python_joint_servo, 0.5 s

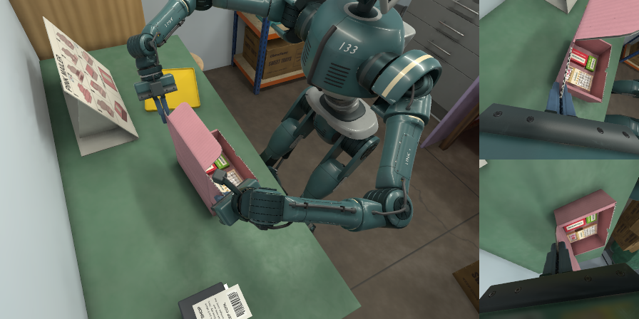R joints 97 40 -103 75 -55 66 -54, 559 -156 169, 1 52 -85, -99 15 8, 2. L joints 61 38 -46 78 96 -84 -48, 556 162 167, 6 -66 -75, -98 -18 8, 2. Torso joints 381. Base. Camera 767 487 823, -38 -49 -79, -84 54 7
right.servo_j([1.686, 0.703, -1.798, 1.309, -0.955, 1.157, -0.943])
right.gripper.move(0.002)
left.servo_j([1.058, 0.672, -0.809, 1.360, 1.675, -1.458, -0.839])
left.gripper.move(0.002)
torso.move(0.381)
base.move(0.000, 0.000, 0.000)

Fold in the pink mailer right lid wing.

right.servo_j([1.789, 0.794, -1.903, 1.582, -1.131, 0.933, -0.432])
right.gripper.move(0.000)
left.servo_j([0.982, 0.781, -0.812, 1.663, 1.496, -1.284, -0.371])
left.gripper.move(0.000)
